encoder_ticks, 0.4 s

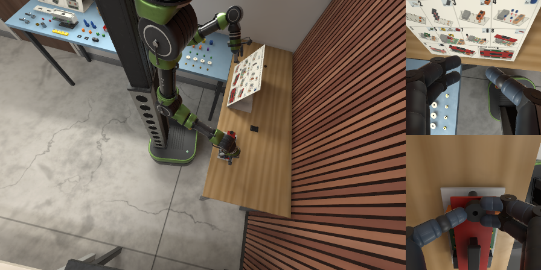R joints 22 -11 88 16 -42 154, 411 -333 43, -5 1 -100, -100 8 5, 14, tips 0 -16 129, 12 16 131, -12 14 130. L joints 0 -14 142 31 -109 86, 404 187 352, 43 16 -89, -14 -96 -24, 32, tips 0 25 146, 12 -24 147, -12 -24 147. Torso joints 838. Base. Camera 169 -653 1069, 7 40 -91, 99 7 11
2298,1923,3048,2231,1570,3805,14,0,-16,129,12,16,131,-12,14,130,2043,1884,3669,2404,809,3029,32,0,25,146,12,-24,147,-12,-24,147,838,0,0,2048

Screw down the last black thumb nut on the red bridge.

2295,1921,3050,2213,1580,3831,28,0,-24,129,12,24,130,-12,23,130,2043,1884,3668,2404,809,3029,32,0,25,146,12,-25,146,-12,-25,146,838,0,0,2048
